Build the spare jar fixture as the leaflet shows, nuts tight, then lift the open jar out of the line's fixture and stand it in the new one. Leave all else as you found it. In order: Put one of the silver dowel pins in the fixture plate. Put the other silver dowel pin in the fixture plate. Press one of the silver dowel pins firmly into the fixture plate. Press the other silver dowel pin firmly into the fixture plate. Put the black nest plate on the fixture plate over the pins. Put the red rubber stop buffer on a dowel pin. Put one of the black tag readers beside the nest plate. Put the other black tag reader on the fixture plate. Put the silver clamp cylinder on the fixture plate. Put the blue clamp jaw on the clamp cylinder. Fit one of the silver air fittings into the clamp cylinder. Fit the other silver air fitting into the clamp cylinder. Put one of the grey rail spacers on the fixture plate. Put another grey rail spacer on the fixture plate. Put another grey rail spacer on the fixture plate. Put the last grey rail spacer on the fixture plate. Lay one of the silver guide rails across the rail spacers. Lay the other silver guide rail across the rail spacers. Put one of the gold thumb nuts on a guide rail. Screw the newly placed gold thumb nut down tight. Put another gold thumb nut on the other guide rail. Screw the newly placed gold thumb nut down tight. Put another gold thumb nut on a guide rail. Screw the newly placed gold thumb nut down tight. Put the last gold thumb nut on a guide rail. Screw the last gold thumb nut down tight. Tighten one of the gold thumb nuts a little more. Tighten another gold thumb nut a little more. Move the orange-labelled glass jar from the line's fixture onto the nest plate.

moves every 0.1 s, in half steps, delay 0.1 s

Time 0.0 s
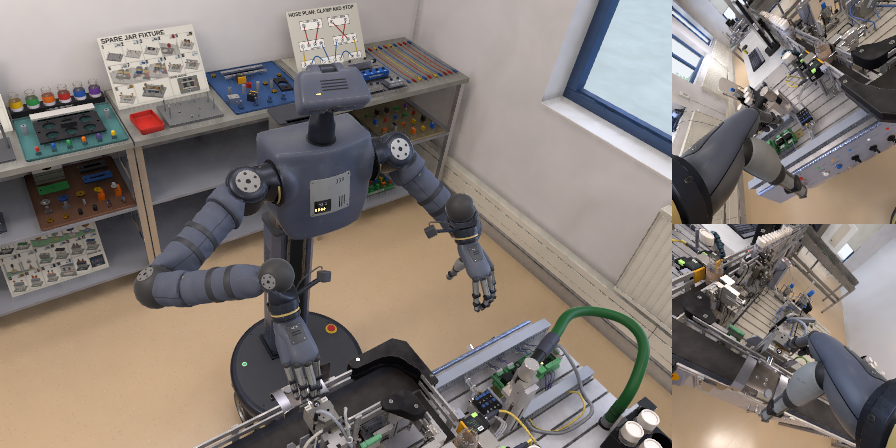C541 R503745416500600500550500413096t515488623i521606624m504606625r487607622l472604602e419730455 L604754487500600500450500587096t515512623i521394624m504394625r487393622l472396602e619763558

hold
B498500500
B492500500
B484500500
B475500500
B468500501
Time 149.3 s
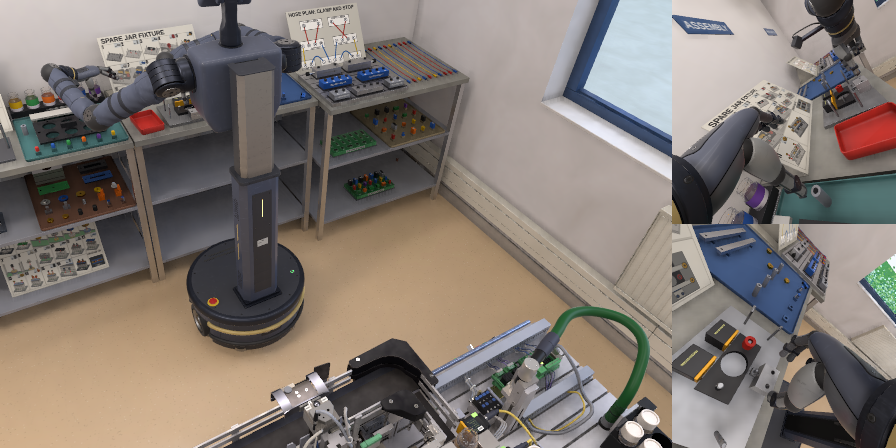C541 R374783769499600500585501553058t515510624i523583625m506583625r490540566l478539559e421718790 L287775760533586538444550434096t515512623i521394624m504394625r487393622l472396602e310760675

R553462533498508499500e539424531
R569478542500510500500e552420531 Le500494500
R580490547500510500500e559424529
R585490548498510499500e569442530
R582490548500510497500e573454528
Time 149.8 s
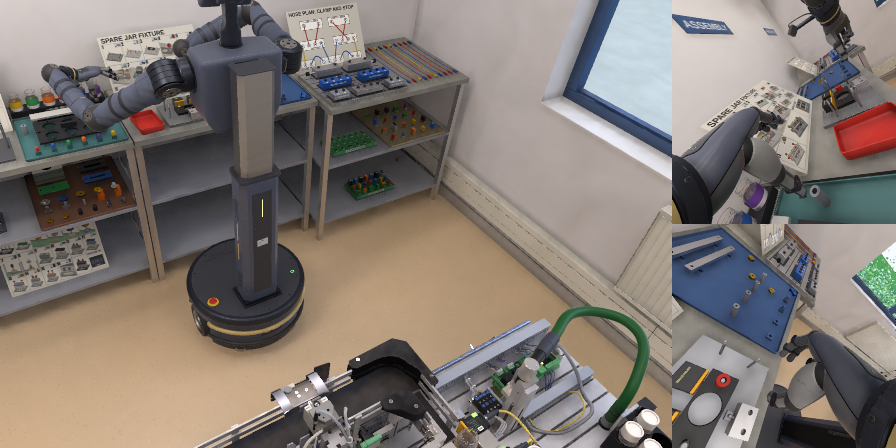C541 R393776780498600500589501545058t515510624i523583625m506583625r490540566l478539559e436698799 L287775760533586538444550434096t515512623i521394624m504394625r487393622l472396602e310759675

R582496548500510497500e571460521
R581496550500512500500
R582496551500512500500
R583496554500510497500
R583496554500510497500e586488511
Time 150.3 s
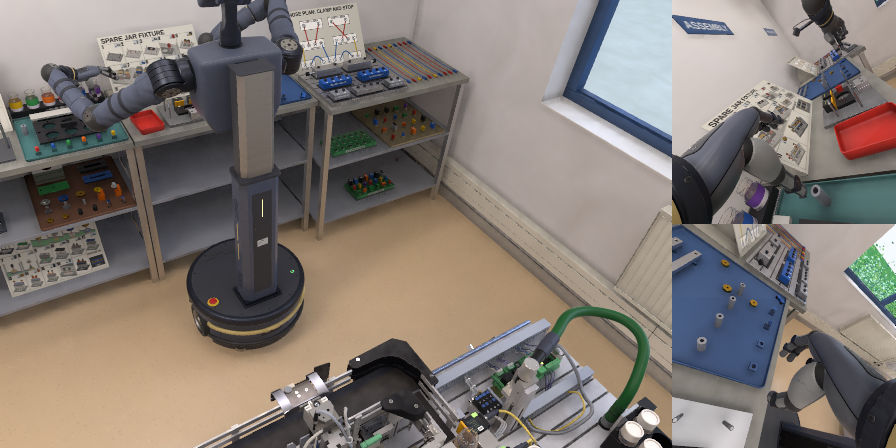C541 R416775794499600500593501536058t515510624i523583625m506583625r490540566l478539559e459692805 L287775760533586538444550434096t515512623i521394624m504394625r487393622l472396602e310760675

R581496550501512498500
R579498546501512498500
R580504544500512500500e591514502
R583508547500512500500
R584512549501514498500
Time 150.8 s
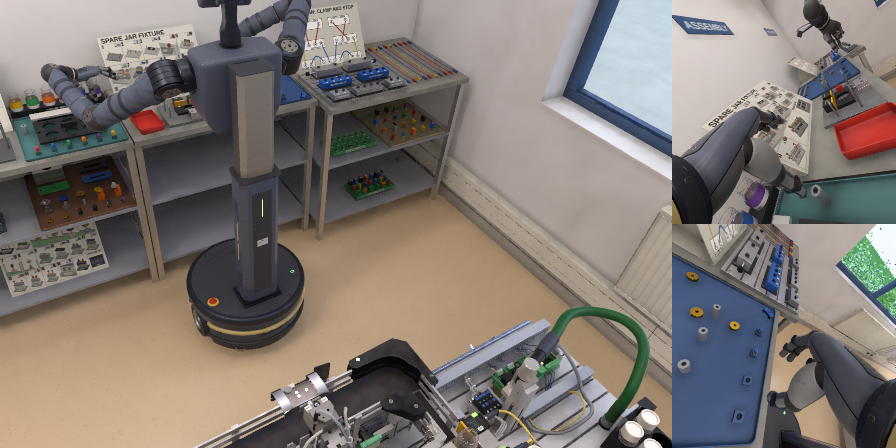C541 R439776808499600500597501525058t515510624i523583625m506583625r490540566l478539559e484693805 L287775760533586538444550434096t515512623i521394624m504394625r487393622l472396602e310760675

R581516550501514498500
R582518548501514498500
R582518548500514500500
R582518548500514500500
R581516550501514498500e564528477
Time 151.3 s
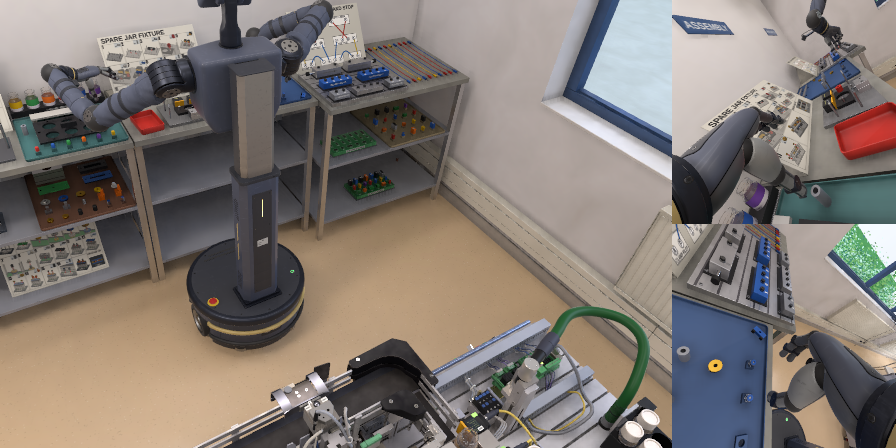C541 R462781821499600500599501512058t515510624i523583625m506583625r490540566l478539559e505698800 L287775760533586538444550434096t515512623i521394624m504394625r487393622l472396602e310760675

R578514547501514498500
R574514545501514498500
R567514541503512500500e540526479
R558510536502512501500
R545506531500508500500
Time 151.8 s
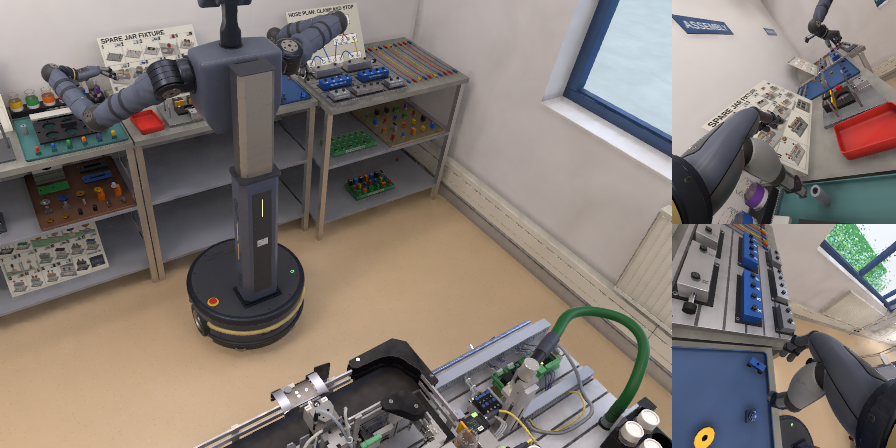C541 R482785833499600500600501499058t515510624i523583625m506583625r490540566l478539559e518705794 L287775760533586538444550434096t515512623i521394624m504394625r487393622l472396602e310760675

R531502522501506498500
R517502511
hold
hold
hold
Rt500498501i500503501m500497500
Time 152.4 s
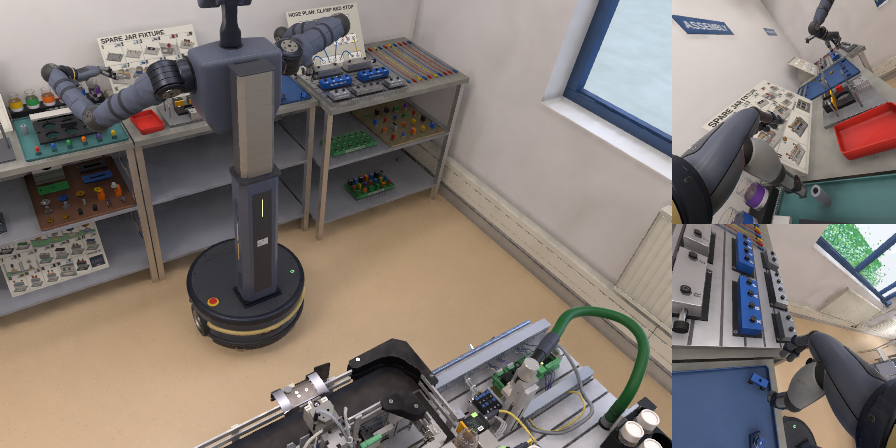C541 R486785836500600501600500496058t515510624i523583625m506583625r490540566l478539559e519706794 L287775760533586538444550434096t515512623i521394624m504394625r487393622l472396602e310760675

Rt500492501i498509501m499482492
Rt500484500i494516500m499466474
Rt500481499i494516499m500465457
Rt500485498i494514498m501478463
Ri498507498m501493478
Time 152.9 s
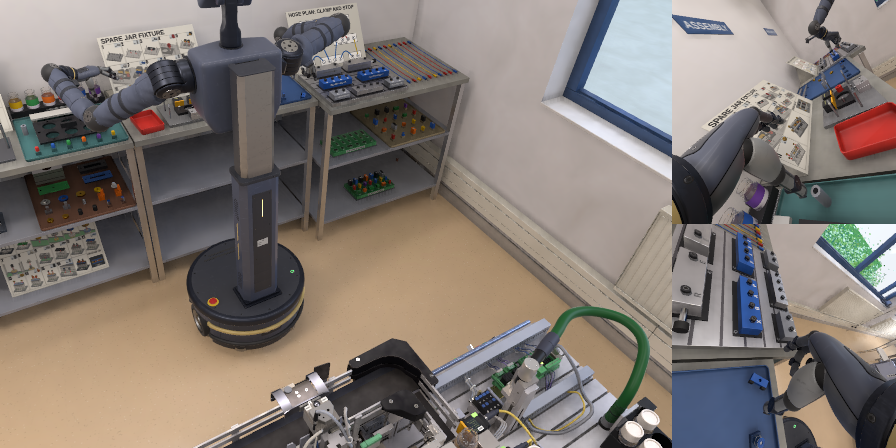C541 R486785836500600501600500496068t515491624i517603625m505544585r490540566l478539559e519705794 L287775760533586538444550434096t515512623i521394624m504394625r487393622l472396602e310760675

Ri498503499m501499490
hold
Rt500502501i499498501m500500496
R500504500t500510501i499488501
R500510500t500511501i499489501
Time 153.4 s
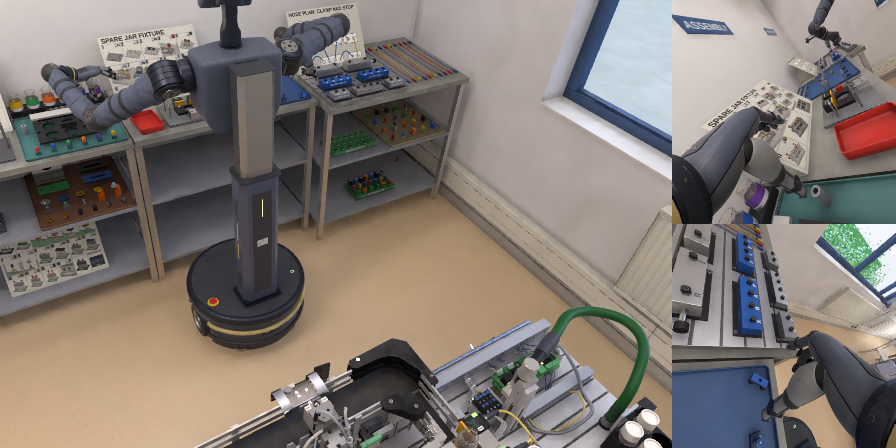C541 R486785836500600501600500496067t515490624i515600625m506543575r490540566l478539559e519706794 L287775760533586538444550434096t515512623i521394624m504394625r487393622l472396602e310760675

R502518501t500513501i500487500
R500526500i500488500e500518503
R498528499i500487500
R501530498t500503498i500488500
R500530500t500507499i500488500
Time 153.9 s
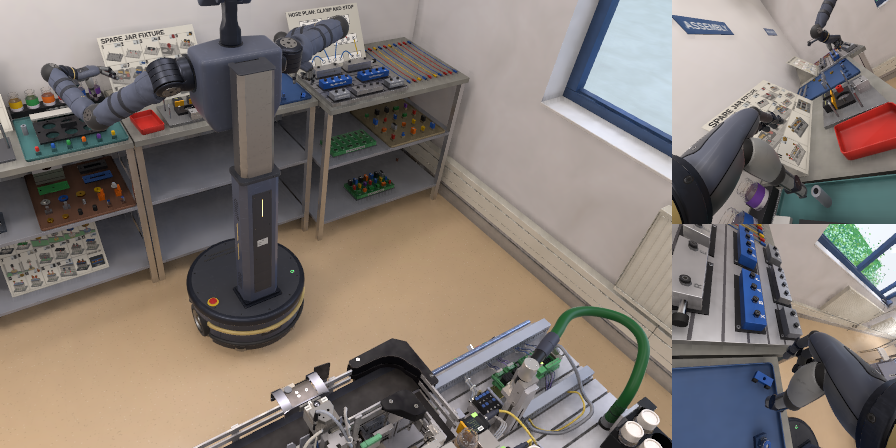C541 R486792836500600500600500496043t515504625i515580625m506543574r490540566l478539559e518709795 L287775760533586538444550434096t515512623i521394624m504394625r487393622l472396602e311759675

R500532500t500510500i500488500
R498528499t500511500i500490500
R500522497t500511500i500495500
R498514499t500510500i500496500
R500510500t500510500i500498500
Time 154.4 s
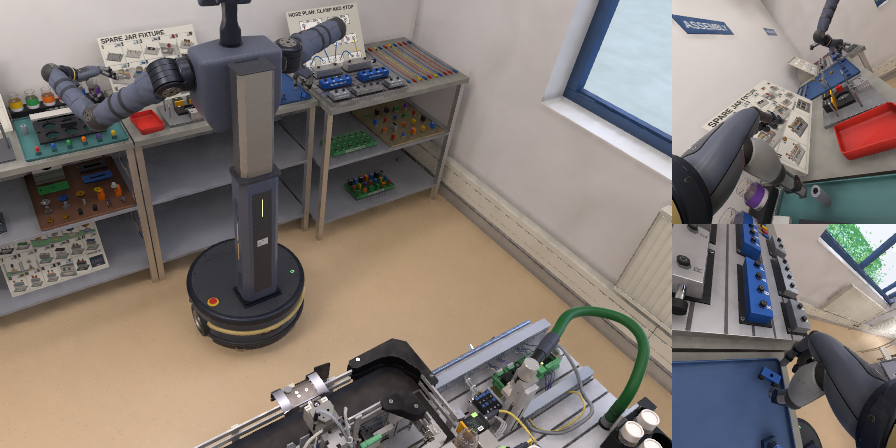C541 R486799836500600501600500496022t515519625i515568625m506543574r490540566l478539559e516711796 L287775760533586538444550434096t515512623i521394624m504394625r487393622l472396602e310759675

Rt500501499i500496499
Rt500508498i501489497m500500498r500500498l501500499
Rt500504500i499500500m500501500r500500501l501500500
Rt501509499i501494499m500500499r500500499
Rt500498501i499506502m500500501r500500501
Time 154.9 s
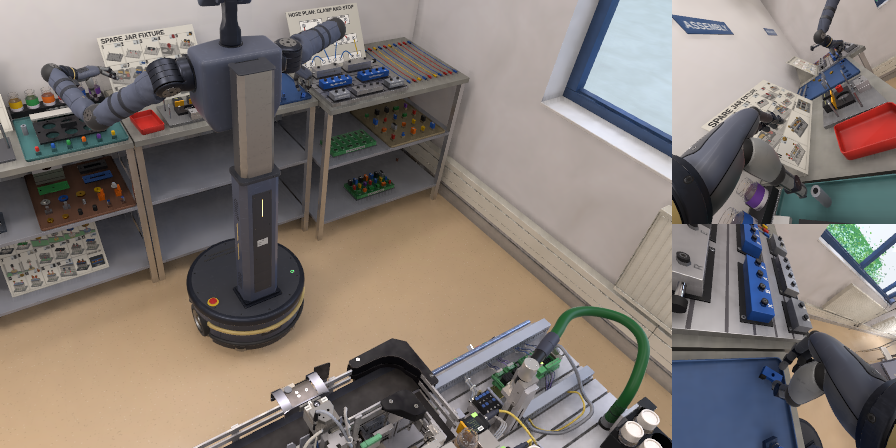C541 R486800836500600501600500496010t515528624i515563625m506544573r490540566l479539559e516711797 L287775760533586538444550434096t515512623i521394624m504394625r487393622l472396602e310759675

Rt500499501m500500501
Ri499505501
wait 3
R500502500
R500506500
R500508500
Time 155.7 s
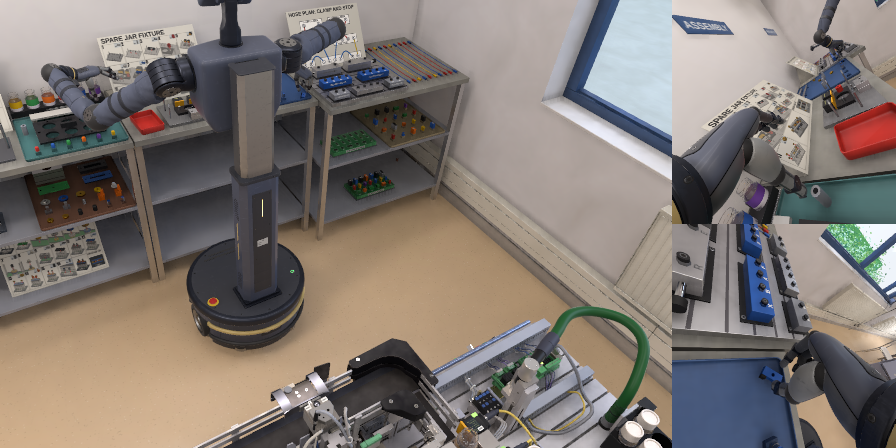C541 R486800836500600501600500496013t515527625i515566626m506544574r490540566l479539559e515711797 L287775760533586538444550434096t515512623i521394624m504394625r487393622l472396602e310759675

R500508500500498500500
R500510500
R500512500
R500512500
R500510500
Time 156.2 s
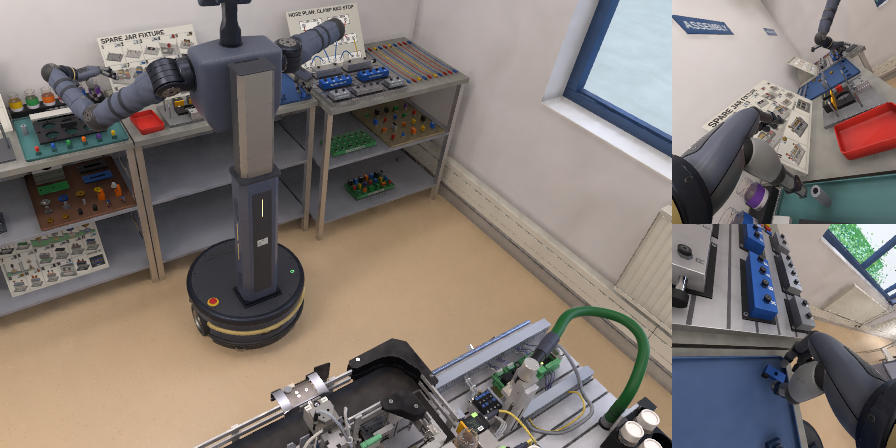C541 R486803836500600500600500497013t515527625i515566626m506544574r490540566l479539559e514712797 L287775760533586538444550434096t515512623i521394624m504394625r487393622l472396602e310759675

R500510500
R500510500
R500506500
R500504500
hold
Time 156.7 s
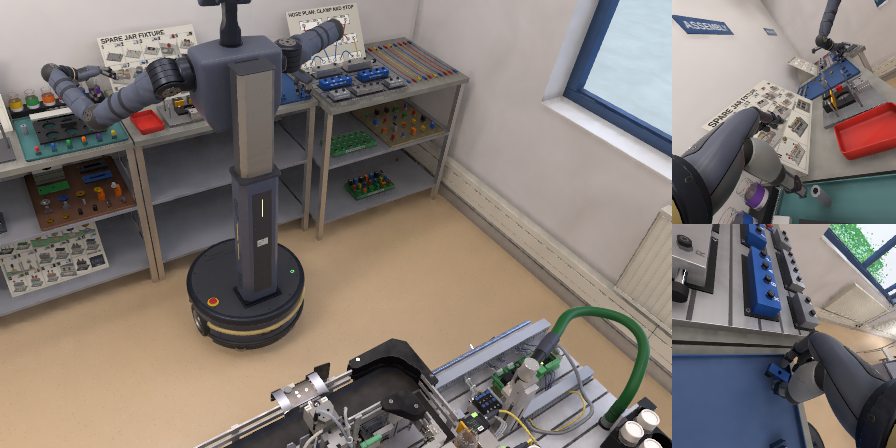C541 R486805837500600501600500497013t515527625i515566626m506544574r490540566l479539559e513713798 L287775760533586538444550434096t515512623i521394624m504394625r487393622l472396602e310759675

hold
Rt500504500i500498500
Rt500507500i501495500
Rt500507500
Rt500506500i501494500
Rt500506500i500494500
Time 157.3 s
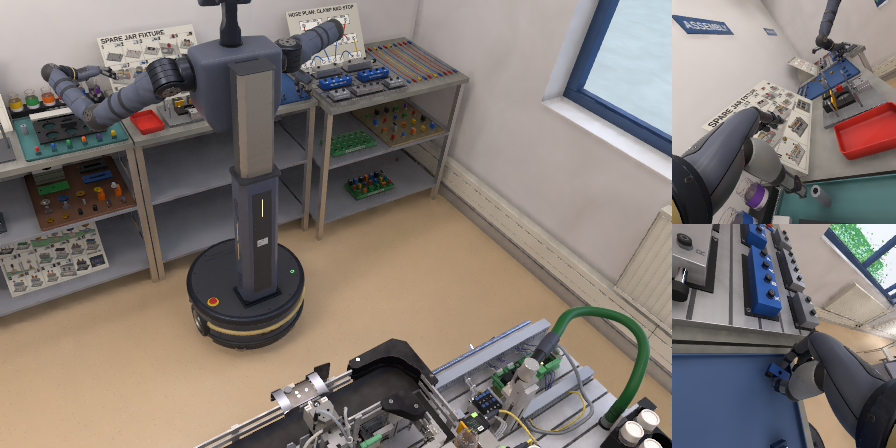C541 R486806837500600501600500497005t515533625i516562626m506544574r490540566l479539559e513713798 L287775760533586538444550434096t515512623i521394624m504394625r487393622l472396602e310759675

Rt500504499i500496499
Rt501508497i501492497m500500497r500500498l500501498
Rt501509496i502491496r500500497l500500497
Rt501512497i502489497m500500497
Ri501490497m500500497r500500497l501500498
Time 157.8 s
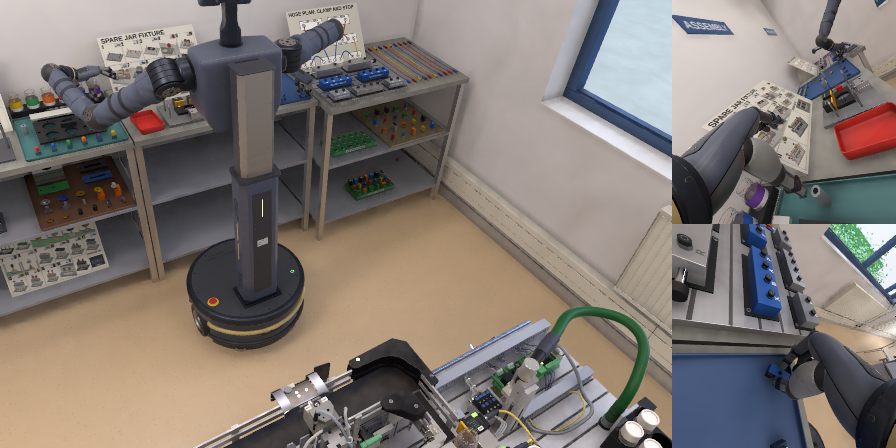C541 R486806837500600501600500497003t515534624i516560625m506544572r490540564l479539557e513713798 L287775760533586538444550434096t515512623i521394624m504394625r487393622l472396602e310759675

Rm500500497r500500497l501501498
Rt501511497m500500497l501501498
Rm500500497r500500497l500500498
Rm500500497l500500498
hold
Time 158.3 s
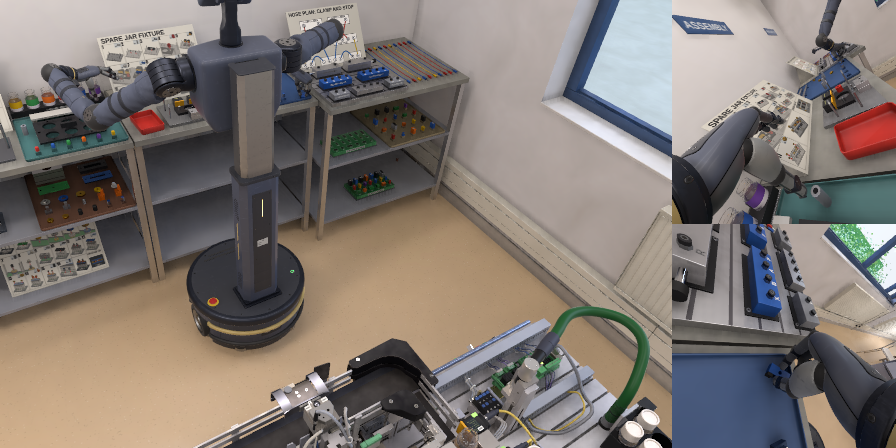C541 R486806837500600501600500497003t515534625i515561626m507544567r490540559l479540553e513713798 L287775760533586538444550434096t515512623i521394624m504394625r487393622l472396602e310759675

Rm500500497r500501497l500501498
hold
R500498500e505510497 Le497512500
R500488500m500501498r500501499l500501499
R500472500
R497450500
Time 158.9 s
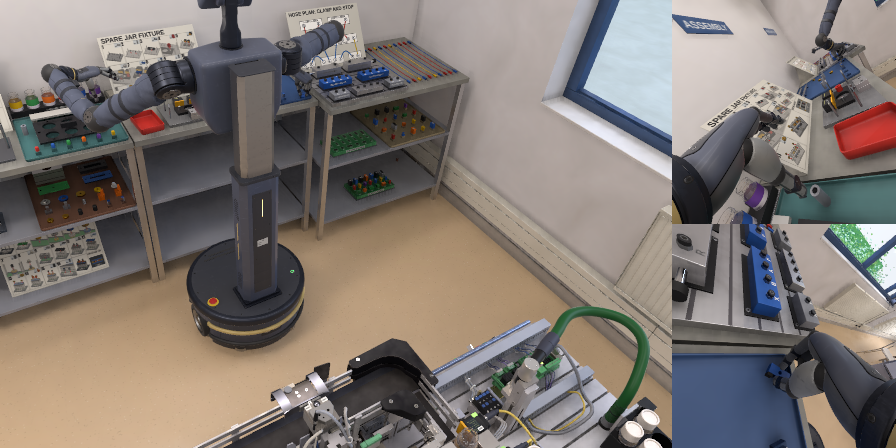C541 R486804837500600501600500497003t515534625i515561626m507545564r490541557l479541551e515714797 L287775760533586538444550434096t515512623i521394624m504394625r487393622l472396602e310761675

R494436498497502500500r499501499
R483434492497504500500
R469446485500508500500
R450460475501512498500
R434470467500516500500
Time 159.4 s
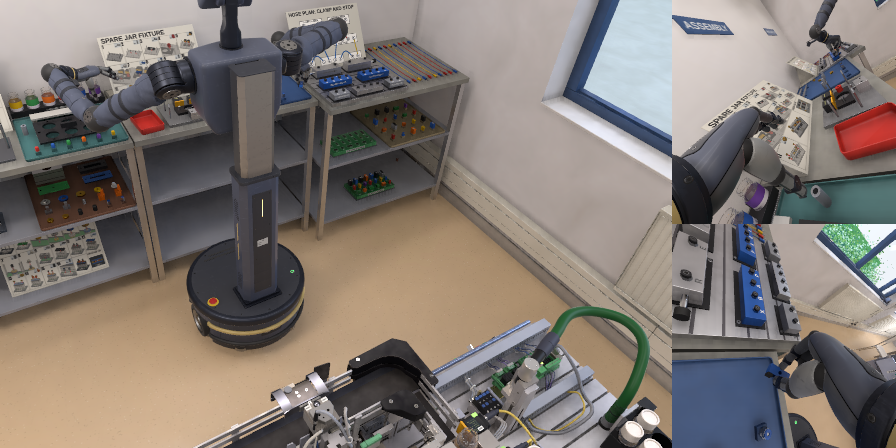C541 R480788834499600500600501492003t515534625i515561626m507545563r490542556l478542551e516710796 L287775760533586538444550434096t515512623i521394624m504394625r487393622l472396602e310761675

R428478462500518500500
R425484460498518499500e449490525
R426486458497518500500
R429482461499518502500
R430484459499518502500
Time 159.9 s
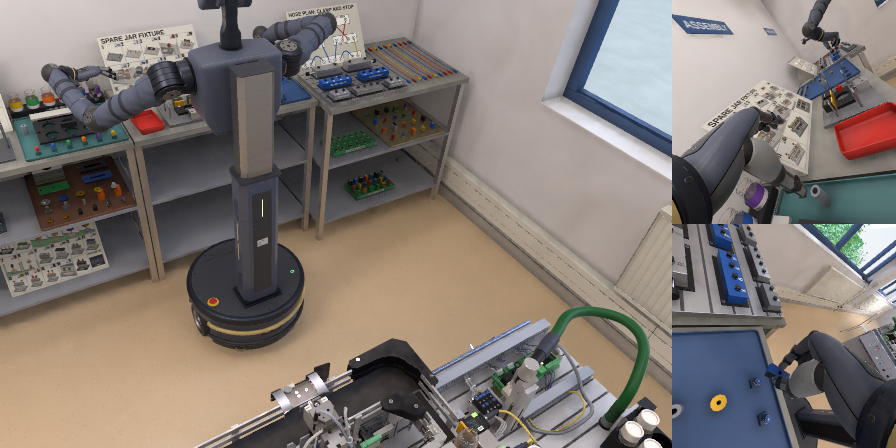C541 R460782823500600500597500476003t515535625i515561626m507545563r490542556l478542551e502708803 L287775760533586538444550434096t515512623i521394624m504394625r487393622l472396602e310761675

R429488458500518500500e444488519
R427488459500518500500e435474517
R426488458499518502500
R426486455499518502500
R427486454497518500500
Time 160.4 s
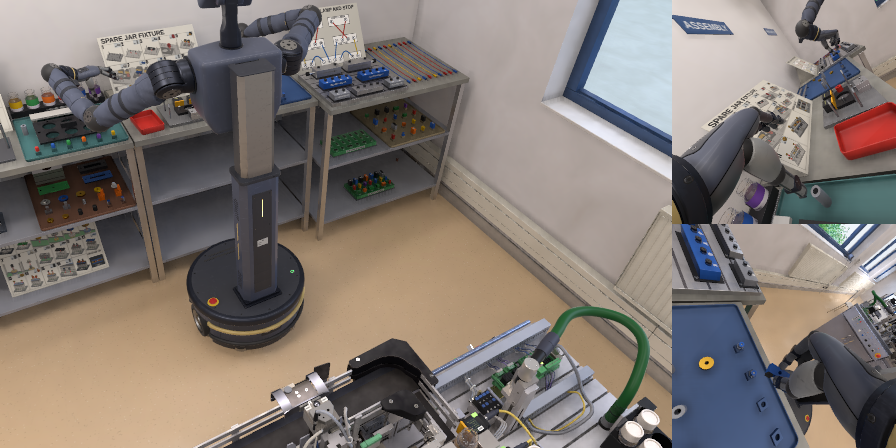C541 R440779812500600500591500459003t515535625i515561626m507545563r490542556l478542551e486704807 L287775760533586538444550434096t515512623i521394624m504394625r487393622l472396602e310760675

R427490457497518500500e438496507
R429494461500518500500
R428496462500518500500
R426496464499518502500
R425498463499518502500
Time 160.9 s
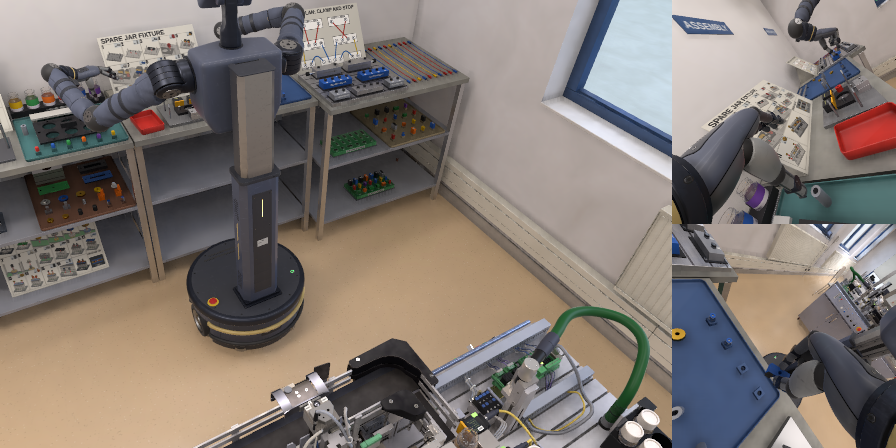C541 R419776800501600500583499444003t515535625i515561626m507545563r490542556l478542551e468705808 L287775760533586538444550434096t515512623i521394624m504394625r487393622l472396602e310760675

R426502461500518500500
R427502459500518500500e436504490
R427500459499518502500
R425500460499518502500
R422502463499518502500
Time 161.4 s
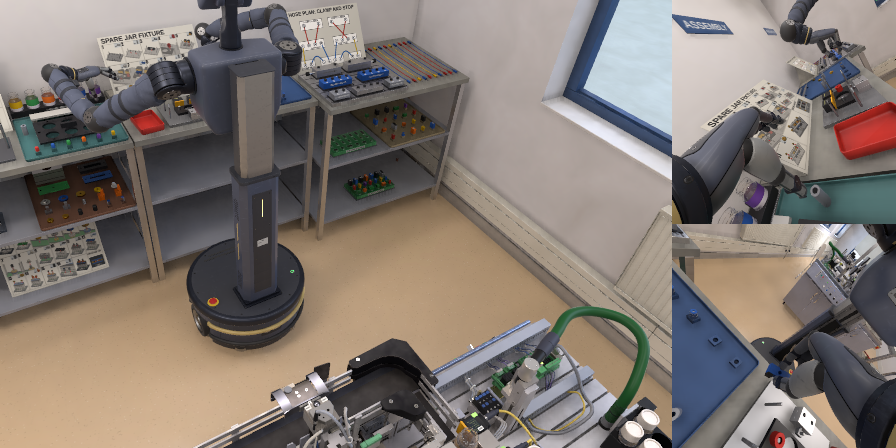C541 R399777789501600499572499430003t515535625i515561626m507545563r490542556l478542551e450707805 L287775760533586538444550434096t515512623i521394624m504394625r487393622l472396602e310761675

R422504463498518499500t500511496r500501500
R423506461498520499500
R425506463499518502500
R429506463500518503500
R444516468502516501500
